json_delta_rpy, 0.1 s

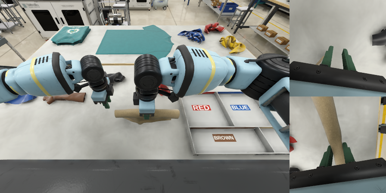R 390 -7 961, 0 0 -100, -100 1 0, 27. L 473 180 907, 0 0 -100, 100 1 0, 26. Base. Head 0 52. Camera 161 0 1361, 62 0 -79, 0 -100 0

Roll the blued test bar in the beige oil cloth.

{"right": {"grip": 0.16}}
